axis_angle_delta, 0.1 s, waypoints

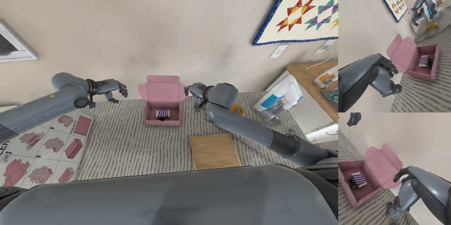R 479 -148 1123, 14 3 -99, 94 32 15, 40, tips 17 7 117, 27 85 118, 6 44 74, -13 41 67. L 514 206 1132, 10 -11 -99, -69 71 -14, 32, tips 17 -22 124, 26 -71 124, 6 -71 125, -15 -71 121. Base. Head -5 59. Camera 118 -5 1622, 51 -4 -86, -8 -100 0

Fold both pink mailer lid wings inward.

right position: -0.1 0.0 -1.2; rotation: 0.77 -0.64 0.01 0.1; gripper: 3.9; thumb: 0.0 0.1 0.0; index: 0.0 -0.1 -0.1; middle: 0.0 0.0 -0.1; ring: 0.0 0.0 -0.1
left position: -0.1 0.0 -1.2; rotation: 0.24 0.03 -0.97 0.9; gripper: 3.2; thumb: 0.0 0.0 0.0; index: 0.0 -0.1 0.0; middle: 0.0 0.0 -0.1; ring: 0.0 0.1 0.0
base: 0.0 0.0 0.0
head: 0.1 -0.1
